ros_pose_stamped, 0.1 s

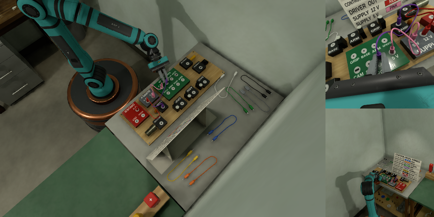R 492 330 45, 79 -7 -61, -10 -100 0, 11. Camera 1059 23 1019, -39 18 -90, 55 84 -7
pose: {position: {x: 0.4920, y: 0.3305, z: 0.0448}, orientation: {x: 0.897, y: -0.044, z: 0.439, w: 0.020}}
gripper: {position: 0.0108}

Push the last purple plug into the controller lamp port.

pose: {position: {x: 0.4918, y: 0.3302, z: 0.0402}, orientation: {x: 0.899, y: -0.044, z: 0.435, w: 0.021}}
gripper: {position: 0.0000}
